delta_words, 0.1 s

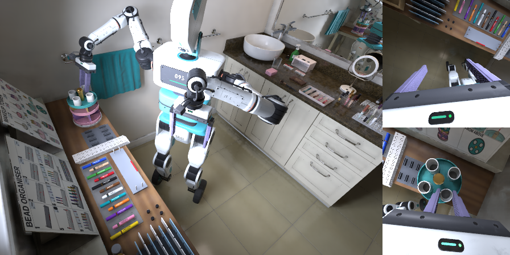R -554 765 1083, -19 95 -23, -78 0 63, 38. L 54 608 588, 0 100 0, -92 0 39, 128. Base. Camera 961, 7 68 73, 99 -10 0

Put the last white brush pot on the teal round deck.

R down 1 close 36 L right 0 B500500500
